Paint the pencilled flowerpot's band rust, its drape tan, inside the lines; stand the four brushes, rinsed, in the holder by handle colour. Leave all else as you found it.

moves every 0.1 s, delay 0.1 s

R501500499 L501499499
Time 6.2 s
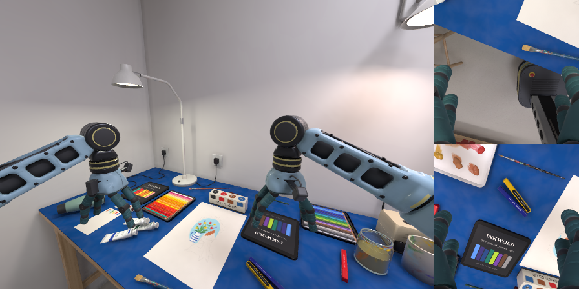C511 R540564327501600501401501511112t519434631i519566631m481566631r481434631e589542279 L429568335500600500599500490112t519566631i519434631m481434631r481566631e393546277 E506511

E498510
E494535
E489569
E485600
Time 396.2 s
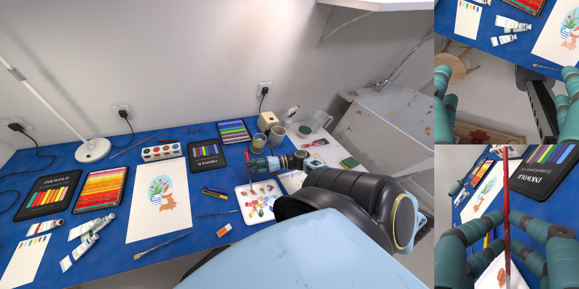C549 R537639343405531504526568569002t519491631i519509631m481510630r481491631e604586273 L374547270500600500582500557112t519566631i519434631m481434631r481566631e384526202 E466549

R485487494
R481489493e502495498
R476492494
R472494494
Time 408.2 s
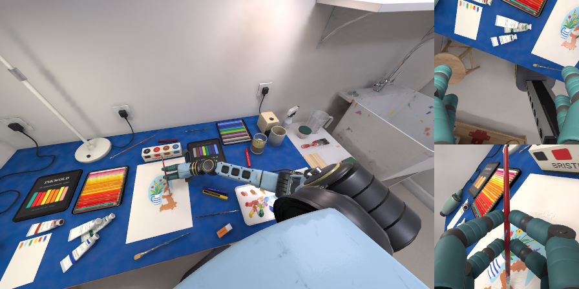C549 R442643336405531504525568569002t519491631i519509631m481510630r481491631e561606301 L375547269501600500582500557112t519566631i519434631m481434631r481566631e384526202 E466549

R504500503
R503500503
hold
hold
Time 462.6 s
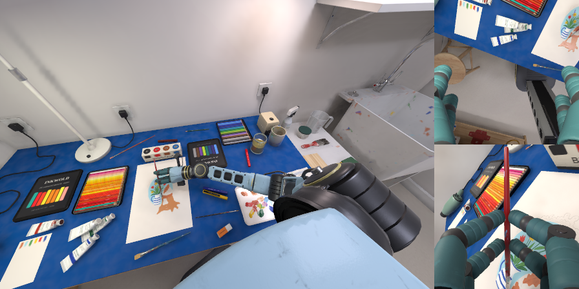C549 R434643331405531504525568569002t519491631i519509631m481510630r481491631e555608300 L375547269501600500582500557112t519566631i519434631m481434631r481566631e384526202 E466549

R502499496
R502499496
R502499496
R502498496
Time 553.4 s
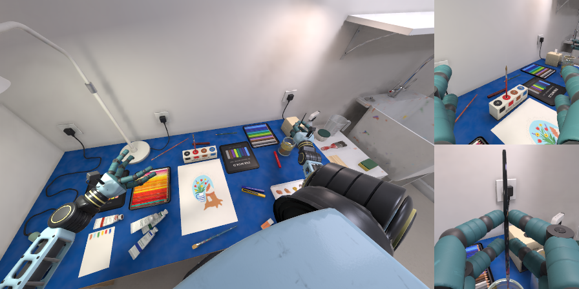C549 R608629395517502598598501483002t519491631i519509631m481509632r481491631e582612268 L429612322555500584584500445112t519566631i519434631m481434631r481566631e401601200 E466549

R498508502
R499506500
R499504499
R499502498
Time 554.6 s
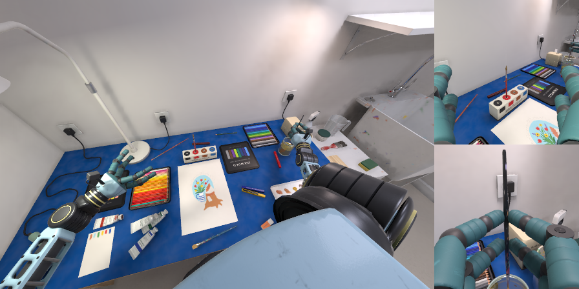C549 R608633395517502598598501483002t519491631i519509631m481509632r481491631e582612269 L429612322555500583584500445112t519566631i519434631m481434631r481566631e401601200 E466549

hold
R500500499 L500502499
R500507499e499509500 L500508499e500508501
R500516499e499518500 L500517499e500518500
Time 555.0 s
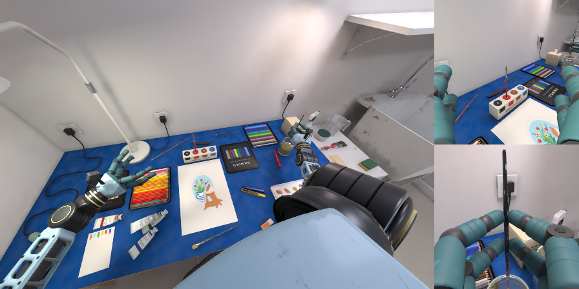C549 R608633395517502598598501483002t519491631i519509631m481509632r481491631e582612269 L429612322555500584584500445112t519566631i519434631m481434631r481566631e401602200 E466549

R500526498m500494497e499526500 L500526499e501526500
R500531499e499528501 L500532499e502530500
R499531499e500528501 L500532498e502530500
R500530499e500528501 L500530498e501529500
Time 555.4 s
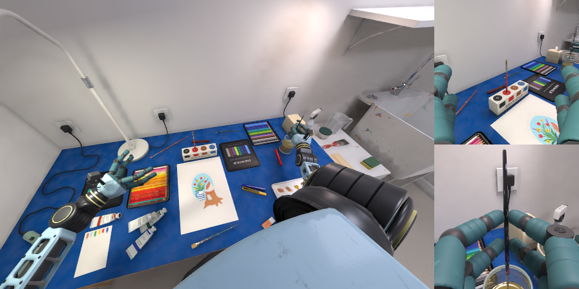C549 R609636398516502599599501484002t519491631i519509631m481509631r481491631e585615272 L431615322554500584584499446112t519566631i519434631m481434631r481566631e406605200 E466549

R500525499e500528499 L500524498e499526500
R500517498e499524498 L500516499e497521500
hold
hold
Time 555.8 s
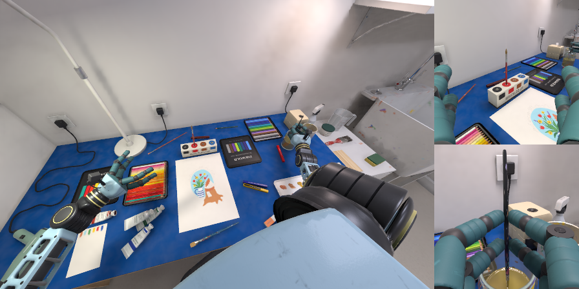C549 R606632391518502598598501482002t519491631i519509631m481509631r481491631e579612265 L427611319555501583583500445112t519566631i519434631m481434631r481566631e398601197 E466549

R500499499
hold
hold
R498498499
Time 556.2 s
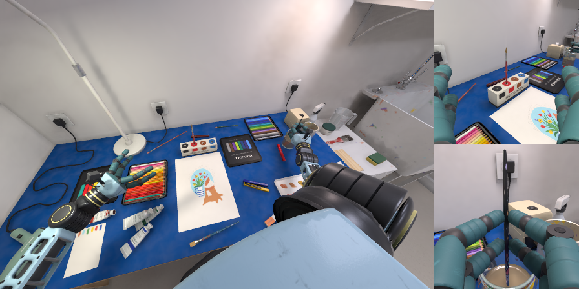C549 R610634396519502598598501481002t519491631i519509631m481509631r481491631e582614270 L430613325556500583583500444112t519566631i519434631m481434631r481566631e400603203 E466549

R495497499
R494497497
R495498494
R500499491
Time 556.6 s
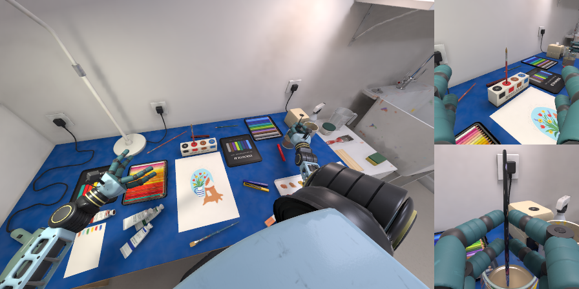C549 R608634396519502598598501481002t519491631i519509631m481509631r481491631e581614269 L430613325556500583583500444112t519566631i519434631m481434631r481566631e400603203 E466549

R505499490
R509500493
R511499497
R511499503
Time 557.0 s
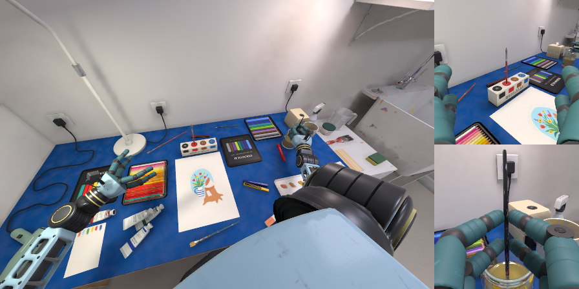C549 R610634393519502598598501481002t519491631i519509631m481509631r481491631e583613267 L430613325556500583583500444112t519566631i519434631m481434631r481566631e400603203 E466549

R510499507 L499500499
R506499511
R501500512
R495500511
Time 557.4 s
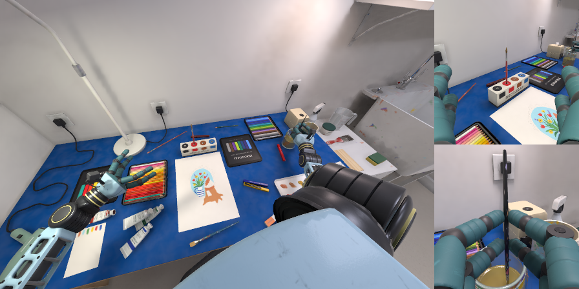C549 R613634396519502598598501481002t519491631i519509631m481509631r481491631e585612271 L430613325556500583583500444112t519566631i519434631m481434631r481566631e400603203 E466549

R491499509
R488499504
R487499499
R488499494
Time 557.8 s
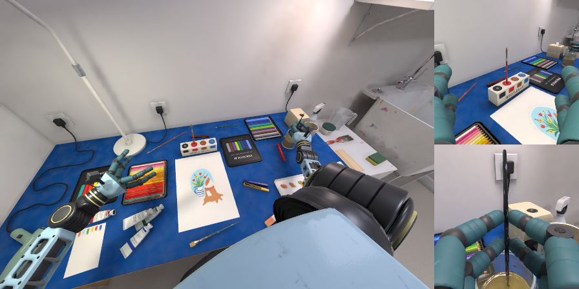C549 R610634399519502598598501481002t519491631i519509631m481509631r481491631e582614273 L430613325556501583583500444112t519566631i519434631m481434631r481566631e400603203 E466549

R490499490
R495499488
R499500486
R505499486
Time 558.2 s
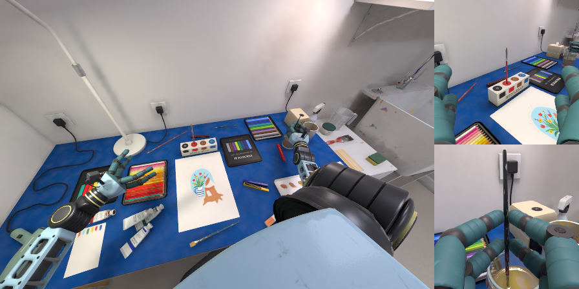C549 R607634396519502598598501481002t519491631i519509631m481509631r481491631e580615269 L430613325556500583583500444112t519566631i519434631m481434631r481566631e400603203 E466549

R508498488
R512498493
R513498499
R512499504
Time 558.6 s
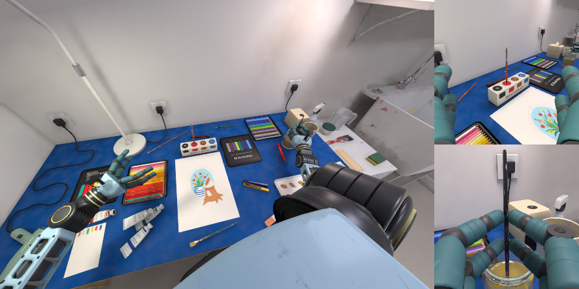C549 R610634393519502598598501481002t519491631i519509631m481509631r481491631e583613267 L430613325556500583583500444112t519566631i519434631m481434631r481566631e400603203 E466549

R510499508
R505499511
R500499512
R495499511
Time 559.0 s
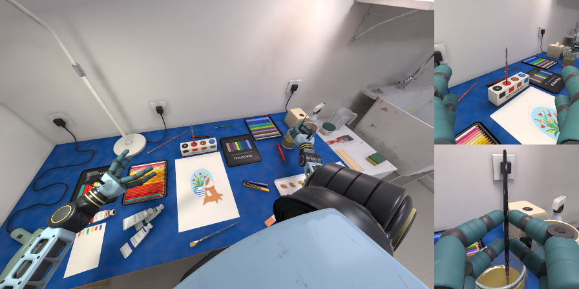C549 R613634396519502598598501481002t519491631i519509631m481509631r481491631e585612271 L430613325556500583583500444112t519566631i519434631m481434631r481566631e400603203 E466549

R491498509
R488499504
R486499499
R487498494
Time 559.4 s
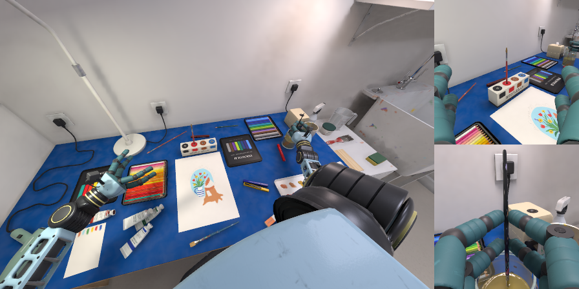C549 R610634399519502598598501481002t519491631i519509631m481509631r481491631e582614273 L430613325556501583583500444112t519566631i519434631m481434631r481566631e400603203 E466549

R490498490
R494498487
R499498485
R505499486
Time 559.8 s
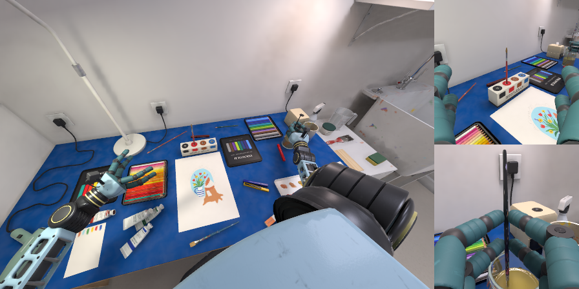C549 R607633396519502598598501481002t519491631i519509631m481509631r481491631e580615269 L430613325556500583583500444112t519566631i519434631m481434631r481566631e400603203 E466549

R509500489
R512500494
R513499499
R512499504
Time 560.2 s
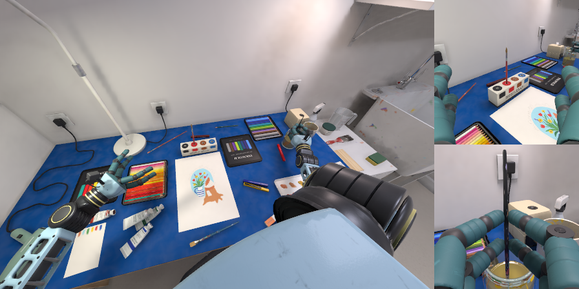C549 R609633393519502598598501481002t519491631i519509631m481509631r481491631e583613267 L430613325556500583583500444112t519566631i519434631m481434631r481566631e400603203 E466549

R510499508
R505499511
R501500512
R495500508
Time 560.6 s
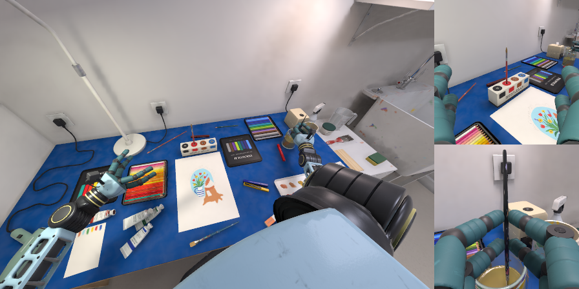C549 R612633396518502598598501481002t519491631i519509631m481509631r481491631e584612271 L430613325556500583583500444112t519566631i519434631m481434631r481566631e400603203 E466549

R491499502
R491499496
R494498492
R497496493
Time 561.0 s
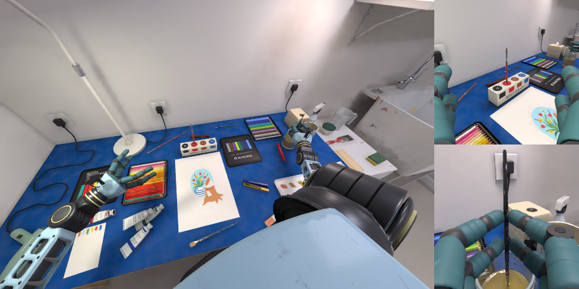C549 R610633397519502598598501481002t519491631i519508631m481509631r481491631e582613271 L430613325556500583583500444112t519566631i519434631m481434631r481566631e400603203 E466549

R498494496
R499487499
R500482499
R501475498
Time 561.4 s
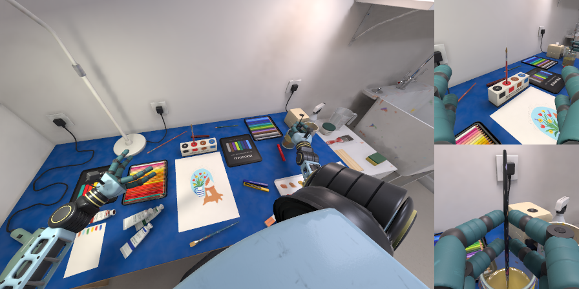C549 R609631396519502598598501481002t519491631i519509631m481509631r481491631e582614269 L430613325556500583583500444112t519566631i519434631m481434631r481566631e400603203 E466549

R501472497
R500469497
R499469498
R499470499
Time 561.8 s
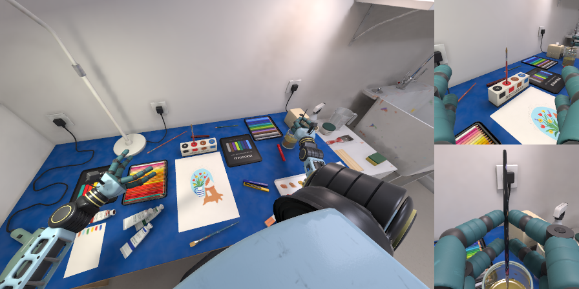C549 R610622396519502598598501481002t519491631i519508631m481509631r481491631e581614267 L430613325556500583583500444112t519566631i519434631m481434631r481566631e400603203 E466549

R500472499
R501476499
R501481499
R501488499
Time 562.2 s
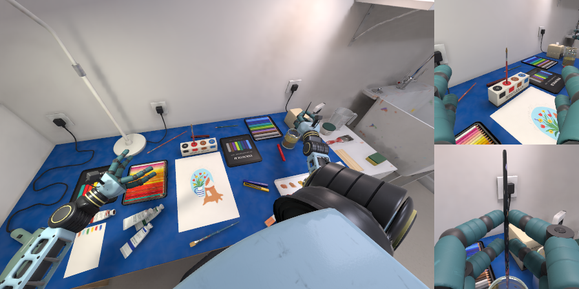C549 R610614396519502598598501481002t519491631i519508631m481509631r481491631e581614267 L430613325556500583583500444112t519566631i519434631m481434631r481566631e400603203 E466549

hold
hold
hold
R500497499
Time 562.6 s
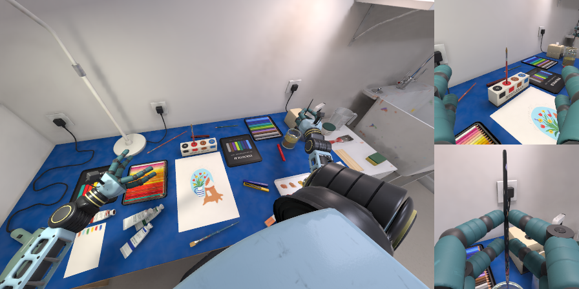C549 R610612396519502598598501481002t519491631i519508631m481509631r481491631e581614267 L430613325556500583583500444112t519566631i519434631m481434631r481566631e400603203 E466549

R500496499
hold
hold
hold
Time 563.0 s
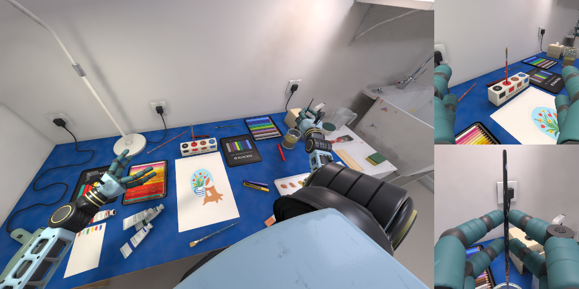C549 R610611396519502598598501481002t519491631i519508631m481509631r481491631e581614268 L430613325556500583583500444112t519566631i519434631m481434631r481566631e400603203 E466549

R499499499500500499500
R499499499499500498500
R499499499498500496500
R499499499497500495500
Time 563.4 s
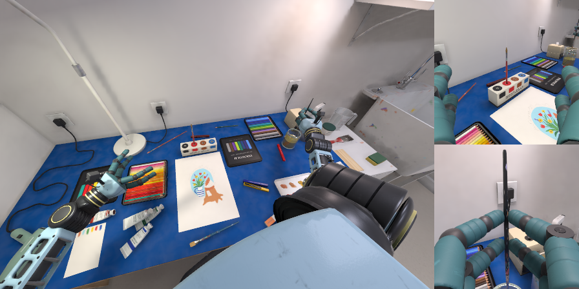C549 R610611396519502598598499481002t519491631i519508631m481509631r481491631e580615268 L430613325556500583583500444112t519566631i519434631m481434631r481566631e400603203 E466549

R498499499496500493500
R498499498496500492500
R498499498495499490500
R498499498495499490500
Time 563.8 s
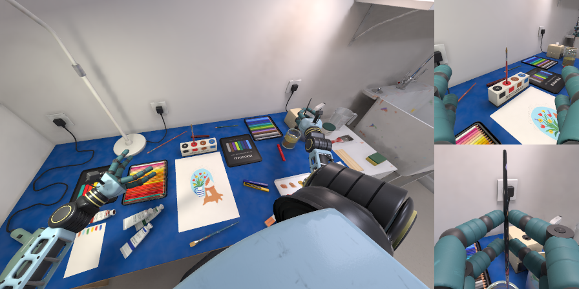C549 R609611396519505598598491482002t519491631i519508631m481509631r481491631e580615268 L430613325556500583583500444112t519566631i519434631m481434631r481566631e400603203 E466549

R497499498495499490500
R496499498496499490500
R495499498496499490500
R495498498496499490500
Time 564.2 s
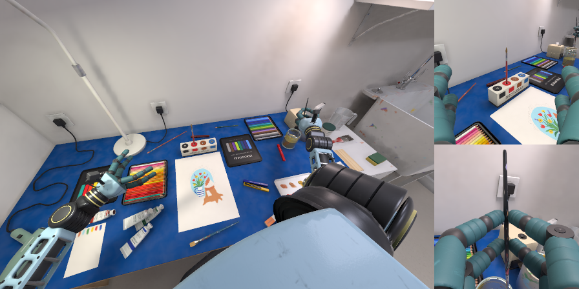C549 R608611396519508598596478484002t519491631i519508631m481509631r481491631e581614267 L430613325556500583583500444112t519566631i519434631m481434631r481566631e400603203 E466549

R495498498496499490500
R495498498495499491500
R495499499495499490500
R494499499496498490500
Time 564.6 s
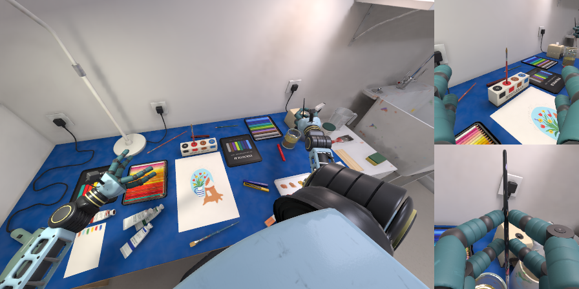C549 R606611395519512598593466486002t519491631i519508631m481509631r481491631e581614267 L430613325556500583583500444112t519566631i519434631m481434631r481566631e400603203 E466549

R494499498496498490500
R493499497496498491500
R493499497496498491500m500495498r500506497
R493499497496498490500
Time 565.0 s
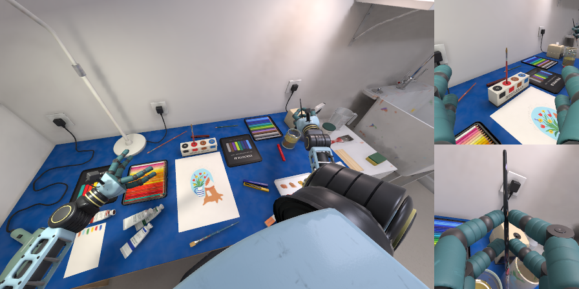C549 R604611395518514597589456490002t519491631i519508631m481509631r481491631e582614266 L430613325556500583583500444112t519566631i519434631m481434631r481566631e400603203 E466549

R493498497497498490500
R493498497497498490500
R492498497497498491500e505497498
R492499497496498490500
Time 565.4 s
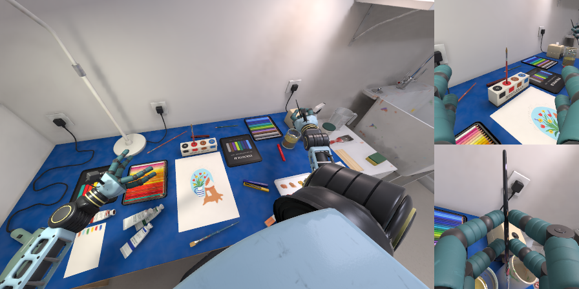C549 R602611394518516597583445494002t519491631i519509631m481509631r481491631e583613265 L430613325556500583583500444112t519566631i519434631m481434631r481566631e400603203 E466549

R491499497496498490500
R491499497496498490500
R490498497497497491500
R490498497497497491500
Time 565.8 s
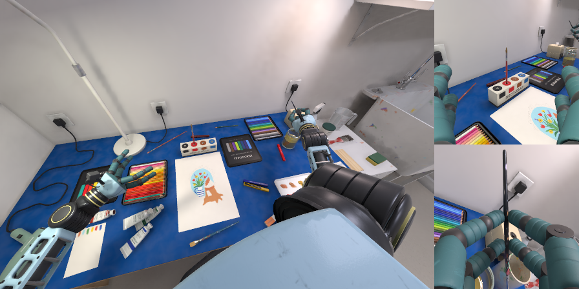C549 R599611394518519597577436498002t519491631i519509631m481509631r481491631e584612265 L430613325556500583583500444112t519566631i519434631m481434631r481566631e400603203 E466549

R490498497497497490500
R490499498497498490500
R489499498497498490500
R489499498497497491500
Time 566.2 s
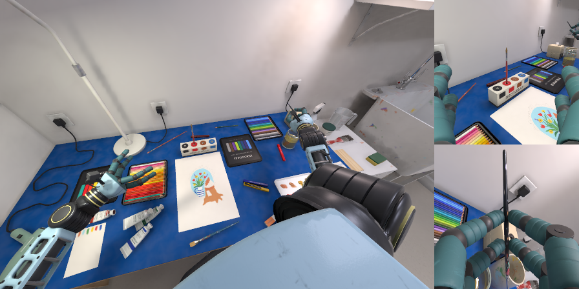C549 R596611393517520596569428503002t519491631i519509631m481509631r481491631e585612264 L430613325556500583583500444112t519566631i519434631m481434631r481566631e400603203 E466549

R489498497497497491500
R489498496497497491500
R489499496498497490500
R488500495498497490500
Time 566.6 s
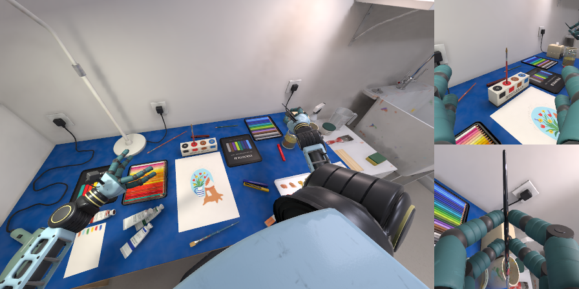C549 R592610393516522596561421508002t519491631i519509631m481509631r481491631e586611264 L430613325556500583583500444112t519566631i519434631m481434631r481566631e400603203 E466549

R488500496498497490500
R489499496497497491500
R489499497497497491500
R488498497498497491500
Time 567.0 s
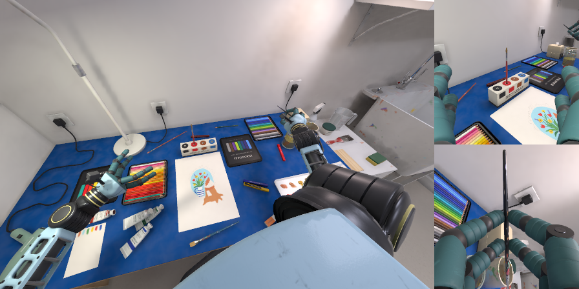C549 R588611392516523596551415512002t519491631i519509631m481509631r481491631e587610263 L430613325556500583583500444112t519566631i519434631m481434631r481566631e400603203 E466549

R487498496498497490500
R487498496498497490500
R486499496498497490500
R487499497498497491500e506496501
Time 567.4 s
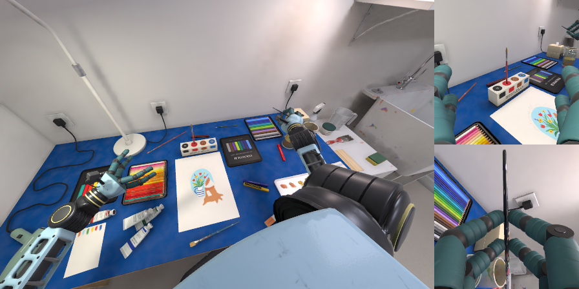C549 R584610391515524596540410516002t519491631i519509631m481509631r481491631e587610263 L430613325556500583583500444112t519566631i519434631m481434631r481566631e400603203 E466549

R487500497498496491500
R486500497498496491500
R486500496498496491500
R486500495498497491500
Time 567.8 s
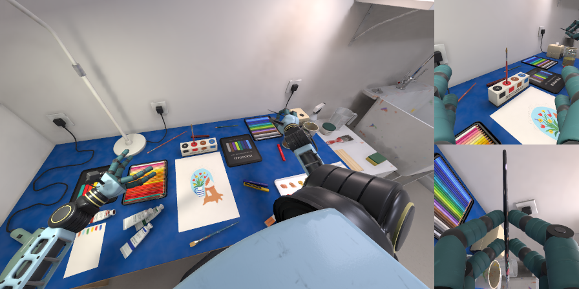C549 R579611390514525596530407520002t519491631i519509631m481509631r481491631e589608263 L430613325556500583583500444112t519566631i519434631m481434631r481566631e400603203 E466549

R486500495498497490500
R485499495498497490500
R485499496498496490500
R485499497498496491500i500494497r500505498
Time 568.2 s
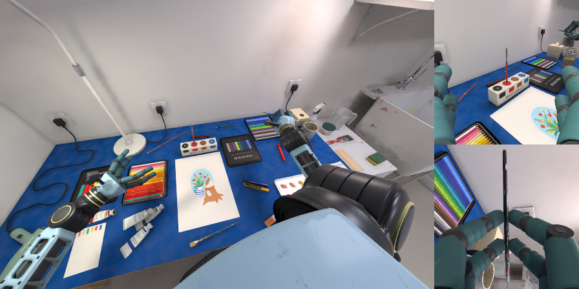C549 R574611389513526596518404523002t519491631i519509631m481509631r481491631e590608264 L430613325556500583583500444112t519566631i519434631m481434631r481566631e400603203 E466549

R485499497499496491500
R485498497499496491500
R484498496499496491500
R484499496499497491500
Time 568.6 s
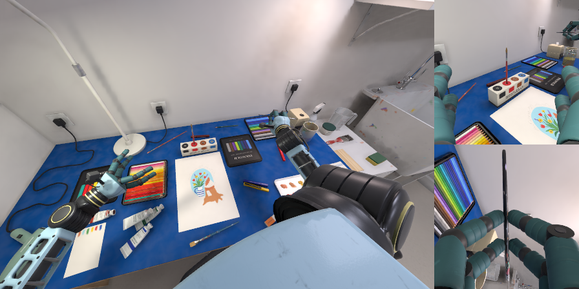C549 R569611388512526596507403525001t519491631i519508631m481509631r481491631e591607265 L430613325556500583583500444112t519566631i519434631m481434631r481566631e400603203 E466549

R484499495499497491500
R484499496499496491500
R484499496498496490500
R485499497499496491500
